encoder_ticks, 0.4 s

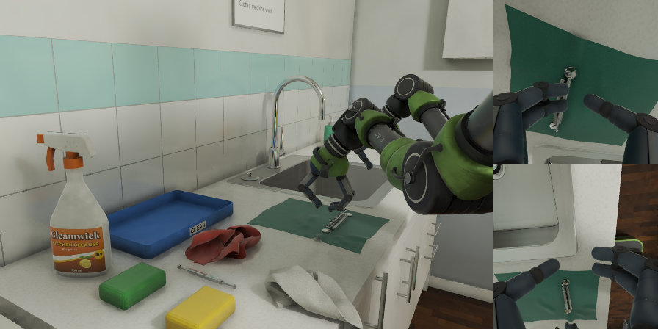R joints 44 14 113 27 -95 145, 456 -516 102, -1 0 -100, -100 -2 1, 39, tips 0 -29 130, 12 27 131, -12 27 131. L joints -54 37 65 -37 -82 -118, 513 -257 53, 4 0 -100, 99 16 3, 18, tips 0 18 129, 12 -17 130, -12 -17 131. Torso joints 680. Base. Camera 184 599 381, 53 -81 -24, -84 -55 1
2549,2202,3331,2355,966,3697,39,0,-29,130,12,27,131,-12,27,131,1433,2474,2790,1629,1115,704,18,0,18,129,12,-17,130,-12,-17,131,680,0,0,2048

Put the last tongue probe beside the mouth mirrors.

2549,2202,3330,2355,966,3696,39,0,-29,130,12,27,131,-12,27,131,1525,2393,2963,1608,972,725,17,0,18,129,12,-16,130,-12,-16,130,680,0,0,2048
